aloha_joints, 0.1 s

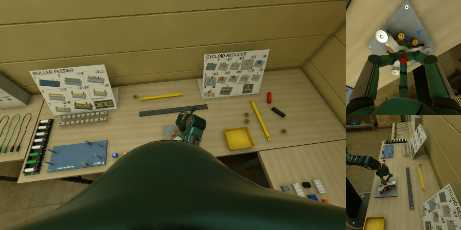R joints 24 0 102 29 -74 132, 418 -95 109, 1 -1 -100, -92 -38 -1, 15, tips 0 -15 151, 13 8 152, -15 8 152. Torso joints 825. Base. Camera 94 -4 902, 48 -4 -88, -8 -100 0
[0.421, -0.005, 1.785, 0.507, -1.287, 2.303, 0.10, 0.000, -0.015, 0.151, 0.013, 0.008, 0.152, -0.015, 0.008, 0.152, 0.825, 0.000, 0.000, 0.000]

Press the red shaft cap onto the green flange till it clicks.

[0.401, -0.028, 1.810, 0.501, -1.288, 2.327, 0.15, 0.000, 0.012, 0.134, -0.020, -0.012, 0.123, 0.020, -0.011, 0.123, 0.825, 0.000, 0.000, 0.000]
